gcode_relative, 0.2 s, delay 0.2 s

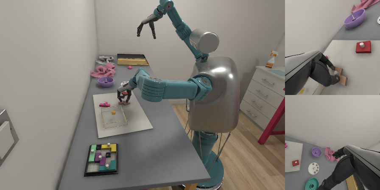R 543 16 407, 0 0 -100, 100 0 0, 96, tips 15 -12 123, 21 106 124, 4 106 125. L 560 273 37, 0 0 -100, -94 -34 0, 11, tips 15 -28 124, 15 -65 125, 6 -43 74. Camera 127 1035 584, 32 -81 -50, -91 -41 7

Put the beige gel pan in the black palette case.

T1 G91 G1 X0.0 Y0.1 Z0.0
T2 G91 G1 X-0.3 Y-1.0 Z-0.3 A0.0 B0.0 C0.0 S4.4
T2 M100 (thumb) 0.0 -2.0 0.0
T2 M100 (index) 0.0 2.0 0.0
